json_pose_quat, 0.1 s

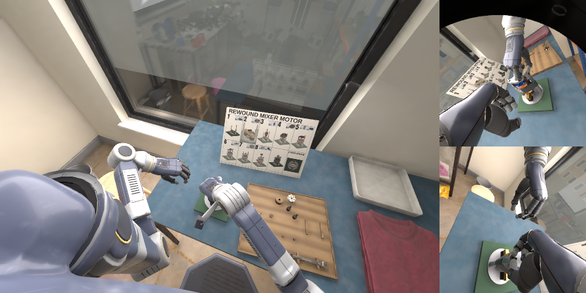R 334 146 132, 9 -6 -99, 47 88 -1, 0, tips 14 37 106, 19 56 107, 6 45 63, -10 43 56, -22 42 51. L 350 286 154, 10 -18 -98, -46 87 -21, 19, tips 15 -30 125, 21 -64 125, 4 -65 126, -12 -65 122, -28 -67 109. Base. Camera 104 28 764, 60 22 -77, 34 -94 0
{"right": {"position": [0.334, 0.146, 0.132], "rotation": [0.053, 0.244, 0.968, -0.018], "gripper": 0.000, "thumb": [0.014, 0.037, 0.106], "index": [0.019, 0.056, 0.107], "middle": [0.006, 0.045, 0.063], "ring": [-0.010, 0.043, 0.056], "little": [-0.022, 0.042, 0.051]}, "left": {"position": [0.350, 0.286, 0.154], "rotation": [0.028, -0.239, 0.965, -0.100], "gripper": 0.019, "thumb": [0.015, -0.030, 0.125], "index": [0.021, -0.064, 0.125], "middle": [0.004, -0.065, 0.126], "ring": [-0.012, -0.065, 0.122], "little": [-0.028, -0.067, 0.109]}, "base": [0.000, 0.000, 0.000]}

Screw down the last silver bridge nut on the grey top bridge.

{"right": {"position": [0.334, 0.147, 0.132], "rotation": [0.052, 0.244, 0.968, -0.017], "thumb": [0.015, 0.038, 0.105], "index": [0.019, 0.055, 0.107]}, "left": {"rotation": [0.027, -0.239, 0.965, -0.099], "middle": [0.004, -0.064, 0.126], "ring": [-0.012, -0.066, 0.122], "little": [-0.027, -0.067, 0.109]}}
